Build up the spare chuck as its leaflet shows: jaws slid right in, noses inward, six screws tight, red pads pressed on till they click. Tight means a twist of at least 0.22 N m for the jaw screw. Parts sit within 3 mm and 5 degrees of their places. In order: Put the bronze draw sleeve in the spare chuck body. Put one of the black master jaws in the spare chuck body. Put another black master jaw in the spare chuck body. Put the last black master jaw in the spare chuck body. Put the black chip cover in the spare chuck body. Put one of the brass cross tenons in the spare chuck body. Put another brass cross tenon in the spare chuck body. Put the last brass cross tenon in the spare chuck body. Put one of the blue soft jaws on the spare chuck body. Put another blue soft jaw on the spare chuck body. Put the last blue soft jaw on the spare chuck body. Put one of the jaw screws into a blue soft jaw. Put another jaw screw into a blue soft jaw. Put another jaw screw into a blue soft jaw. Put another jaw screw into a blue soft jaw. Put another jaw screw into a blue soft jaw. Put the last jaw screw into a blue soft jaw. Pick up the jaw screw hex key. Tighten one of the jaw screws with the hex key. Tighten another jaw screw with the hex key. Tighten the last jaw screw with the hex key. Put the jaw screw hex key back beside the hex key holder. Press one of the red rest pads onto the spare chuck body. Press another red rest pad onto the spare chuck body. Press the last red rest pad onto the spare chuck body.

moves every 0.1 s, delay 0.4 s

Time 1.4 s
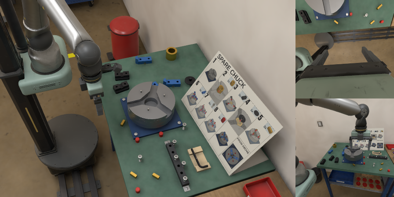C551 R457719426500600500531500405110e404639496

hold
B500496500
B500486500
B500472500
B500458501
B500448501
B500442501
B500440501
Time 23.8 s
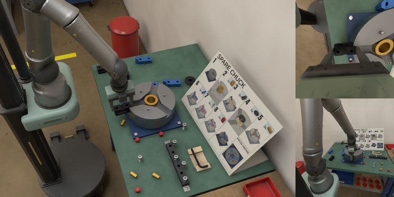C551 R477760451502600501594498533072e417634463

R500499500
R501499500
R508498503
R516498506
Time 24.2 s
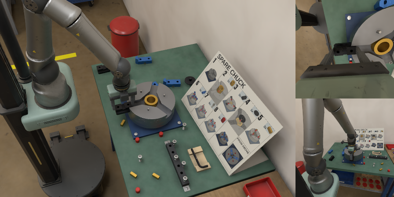C551 R478760452500600500595500530072e418634462

R522499507
R524499508
R523498508
R518498506
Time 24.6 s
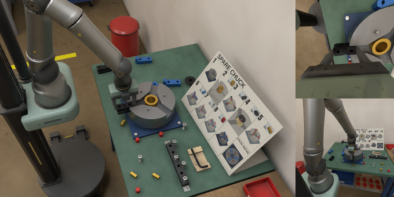C551 R482760453500600500595500530072e420635461

R510499504
R505499501
R502498500
hold
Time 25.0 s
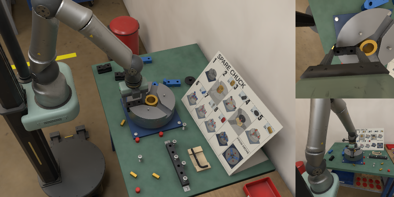C551 R491760456500600500595500530072e426637459

hold
R500500500500500500510
hold
hold
hold
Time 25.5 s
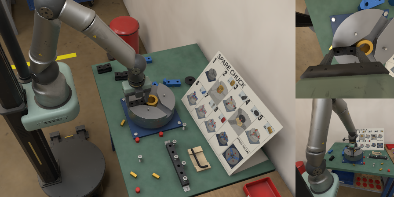C551 R493760457500600500595500530072e428638459

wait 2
R499492501
R498484504
R495482515500501500500
R491486528500502500503
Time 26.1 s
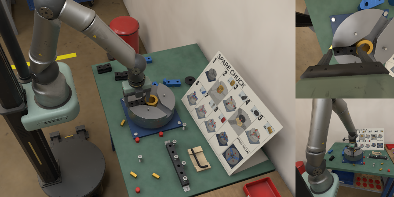C551 R493760457500600500595500530082e428638458

R486495541500503500500
R483505549500504500500
R481511554500505501500
R480512557500505500500
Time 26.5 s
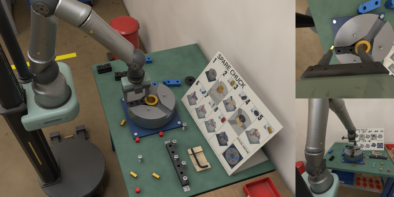C551 R491753461500600500596500529082e422635464

R479512558500504500500
R480512557500504500503
R482513554500505500500
R483516550501504500500e521506509
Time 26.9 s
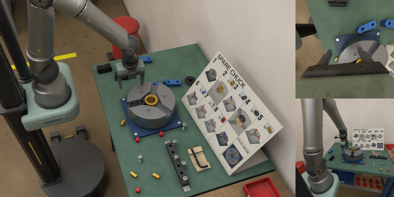C551 R484756483500600500597500523085e420634470

R487525537501503500500
R492532523
R496528511500501501500
R498518503
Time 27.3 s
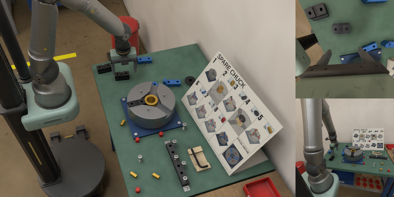C551 R475761508500600499599500517088e426636475

R500508500
R500503500
hold
hold
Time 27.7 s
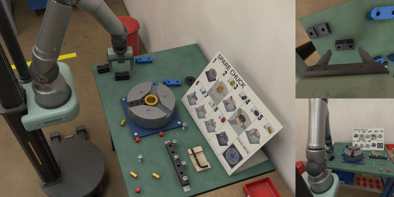C551 R472773517499600499599501514088e438641479

hold
hold
hold
R500504500
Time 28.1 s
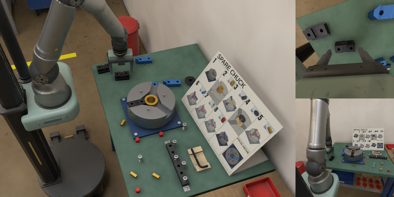C551 R472775517500600500599501514088e439641479

R501508501
R501510501
R501508501
R500505500
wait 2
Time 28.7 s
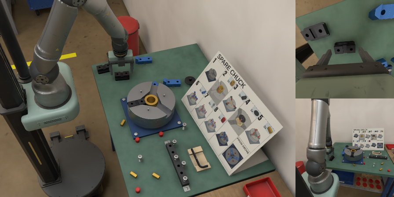C551 R473778517499600500599501514088e442642481

R500499500500500499460
R500500500500500499460
R500500500500500500460
R500500501500500500490
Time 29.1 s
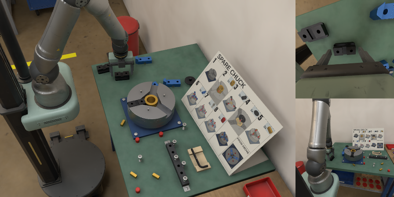C551 R472779517499600500599501514088e443643481

R500500501500500500490
R500500500500500500490
hold
R500500500
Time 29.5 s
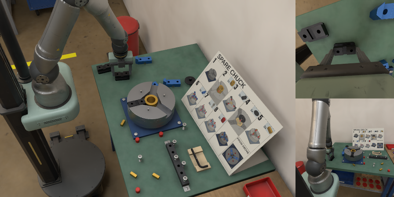C551 R472779517500600500599500514072e442643481

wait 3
R501491500500501500500
R503482499500504500500
R512475495500515499500
R523472491500527498500
R532476488500536498500
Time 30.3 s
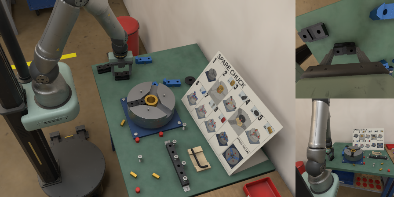C551 R472778517500600500599500514072e441642481

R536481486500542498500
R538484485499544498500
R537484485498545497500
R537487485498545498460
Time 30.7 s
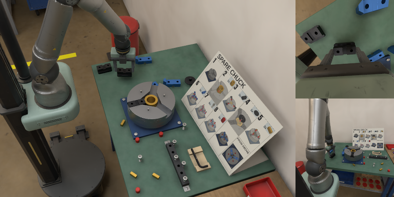C551 R480768514502600499599498484072e435639478

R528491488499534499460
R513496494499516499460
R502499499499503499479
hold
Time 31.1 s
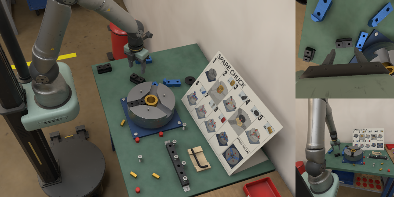C551 R496761508503600496567495426059e437640480

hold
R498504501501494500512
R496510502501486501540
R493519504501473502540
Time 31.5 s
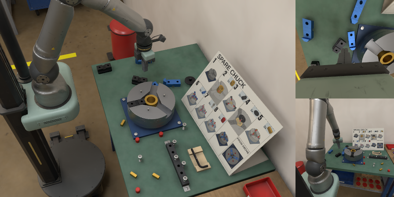C551 R501759506503600494548493413000e438641480

R490525505502463502540
R489526505503462502500
R489523505502466503510
R492516504501476502500
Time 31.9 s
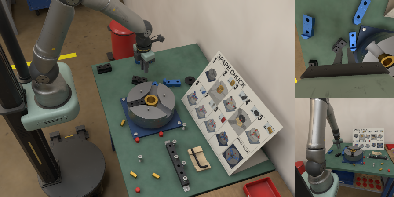C551 R500762506503600495561495421040e440642479

R496510502501485501500
R498504500
R499502500500498500500
R500500500
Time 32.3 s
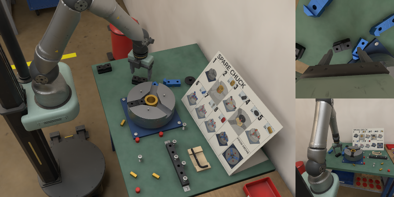C551 R495773509500600499593500464079e447645477

hold
hold
hold
hold
